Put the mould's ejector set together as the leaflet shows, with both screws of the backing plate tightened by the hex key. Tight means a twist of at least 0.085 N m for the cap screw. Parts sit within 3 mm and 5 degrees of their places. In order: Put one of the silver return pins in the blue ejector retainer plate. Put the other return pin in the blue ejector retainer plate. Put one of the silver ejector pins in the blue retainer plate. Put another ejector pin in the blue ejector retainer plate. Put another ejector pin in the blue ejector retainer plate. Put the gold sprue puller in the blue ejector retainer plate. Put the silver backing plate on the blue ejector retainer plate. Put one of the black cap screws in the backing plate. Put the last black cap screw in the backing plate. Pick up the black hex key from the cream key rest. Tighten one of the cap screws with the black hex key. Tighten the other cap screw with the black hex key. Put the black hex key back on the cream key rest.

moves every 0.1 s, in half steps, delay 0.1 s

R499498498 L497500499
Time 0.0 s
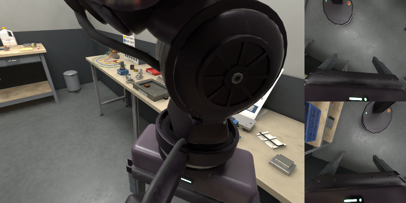C530 R507561277500600500409500542110e492487204 L352552384500600500409500542110e302474328

R499494498 L499496498
R497484499e501486504 L499484498e503486503
R497472497e503470503 L497470497e501470502
R497460497e503460503 L497460497e501458502
R497450497e501454504 L497452497e504454501
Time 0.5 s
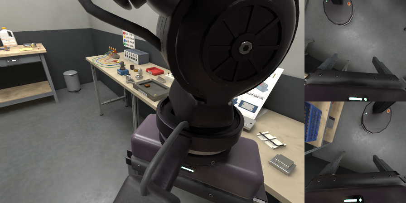C530 R507556277500600500409500542110e492484204 L352547384500600500409500542110e302470328

R499444498e498452505 L499444498e506452500
R499452498e499454504 L499450498e504456501
R499460498e501458504 L497458499e503460503
R497460499e501460504 L497462499e503460503
R497460499e501460504 L497462499e503460503
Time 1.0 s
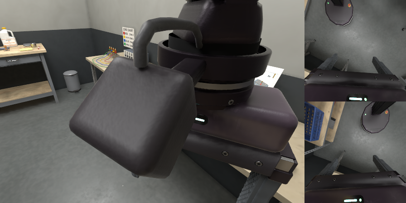C530 R508543277500600500409500542110e492471204 L352534384500600500409500542110e302458328

R497462497e503460503 L497462499e503460503
R499460496e503460503 L499460498e503460503
R499458496e501460504 L499458496e503460503
R499460498e501460504 L497460497e503460501
R497462499e503460503 L497462499e503460503
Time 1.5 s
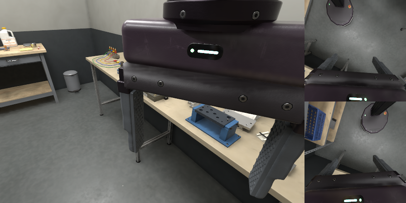C530 R507532277500600500409500542110e492460204 L352523384500600500409500542110e302447328

R497470499e505464502 L499470498e500464506
R497484497e505476502 L499484498e500478506
hold
R499498498
hold
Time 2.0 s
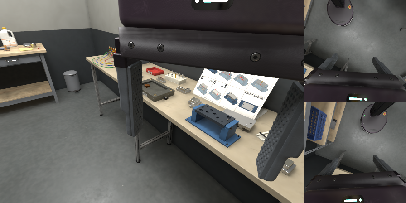C530 R507528277500600500409500542110e492453204 L352519384500600500409500542110e302440328

hold
hold
L495498498
L488498502502502499500
L475498507
L460500512504504501500
